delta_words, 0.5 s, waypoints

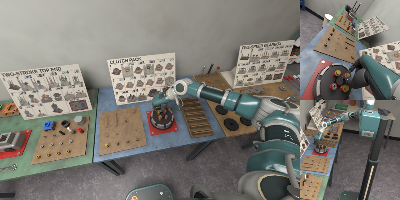R 49 626 395, 1 100 0, -99 1 10, 0, tips 15 35 124, 16 57 125, 7 44 66, -10 40 58, -21 40 53. Base. Head -11 53. Camera 1527, 0 80 60, 100 0 0

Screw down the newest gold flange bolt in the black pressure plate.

R left 1 tipaway 1 cw 44 close 1t501510497i502490497m500501497r499502498l500501499 B500500500
